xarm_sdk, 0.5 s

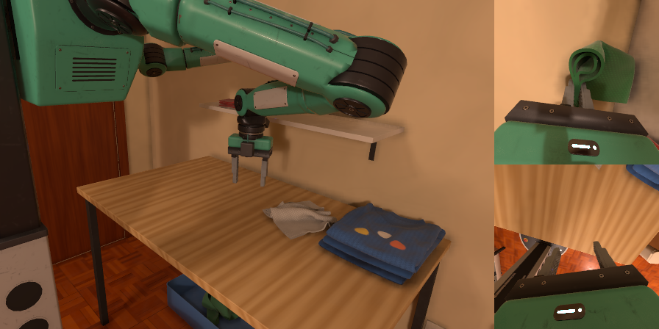R 393 -243 263, 0 -1 -100, 50 -87 1, 66. L 959 91 539, 93 -21 -32, -31 7 -95, 10. Base. Camera -224 -808 584, 69 65 -32, 69 -72 4
right.set_servo_cartesian([393.1, -242.8, 262.6, 179.7, 0.2, 29.7])
right.set_gripper_position(509)
left.set_servo_cartesian([959.4, 90.8, 539.1, -108.4, -0.1, -102.9])
left.set_gripper_position(78)
base.move(0.0, 0.0, 0.0)

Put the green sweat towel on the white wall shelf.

right.set_servo_cartesian([392.9, -242.7, 262.7, 179.7, 0.2, 29.7])
left.set_servo_cartesian([934.7, 90.2, 519.8, -108.6, 0.3, -102.0])
left.set_gripper_position(50)
base.move(0.0, -0.1, 0.0)
